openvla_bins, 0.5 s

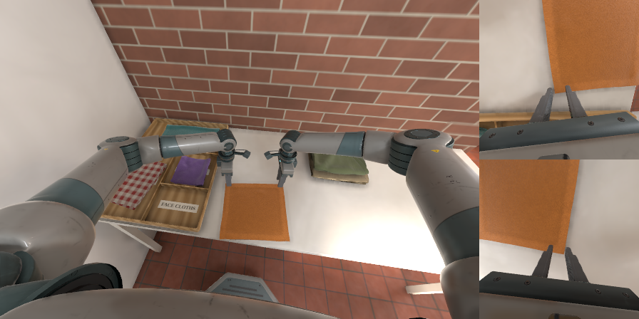R 198 108 848, 0 68 73, 3 -73 68, 32. L -52 103 853, 1 68 73, 2 73 -68, 33. Base. Head 8 50. Camera 1577, 0 -64 -77

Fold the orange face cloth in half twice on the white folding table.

129 128 129 128 128 128 64 128 128 128 129 129 130 66 128 128 128 128 128
